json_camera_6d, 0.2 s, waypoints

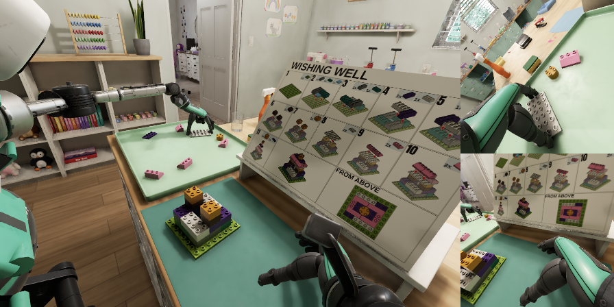R 97 181 363, -51 37 77, 71 -31 63, 96, tips 15 -12 123, 21 106 124, 4 106 125, -13 107 122, -28 104 102. L -141 -101 958, -3 86 51, -96 13 -26, 93, tips 15 7 125, 24 -101 125, 6 -100 125, -10 -40 62, -21 -39 56. Camera 393, 4 -88 -48
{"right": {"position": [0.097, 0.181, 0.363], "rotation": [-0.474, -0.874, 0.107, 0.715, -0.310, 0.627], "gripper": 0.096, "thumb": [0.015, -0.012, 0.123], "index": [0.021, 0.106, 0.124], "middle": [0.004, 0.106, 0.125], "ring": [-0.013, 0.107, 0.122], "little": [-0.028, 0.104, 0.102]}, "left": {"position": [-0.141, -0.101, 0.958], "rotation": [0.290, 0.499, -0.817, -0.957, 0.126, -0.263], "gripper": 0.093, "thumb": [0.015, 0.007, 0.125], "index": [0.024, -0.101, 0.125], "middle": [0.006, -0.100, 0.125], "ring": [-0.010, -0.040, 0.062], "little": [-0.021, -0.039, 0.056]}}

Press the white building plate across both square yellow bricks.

{"right": {"position": [0.097, 0.180, 0.364], "rotation": [-0.474, -0.874, 0.108, 0.715, -0.310, 0.627], "gripper": 0.096, "thumb": [0.015, -0.012, 0.123], "index": [0.021, 0.106, 0.124], "middle": [0.004, 0.106, 0.125], "ring": [-0.013, 0.107, 0.122], "little": [-0.028, 0.104, 0.102]}, "left": {"position": [-0.141, -0.099, 0.960], "rotation": [0.290, 0.499, -0.817, -0.957, 0.126, -0.263], "gripper": 0.078, "thumb": [0.016, 0.001, 0.126], "index": [0.024, -0.100, 0.126], "middle": [0.006, -0.096, 0.125], "ring": [-0.010, -0.041, 0.060], "little": [-0.021, -0.040, 0.055]}}
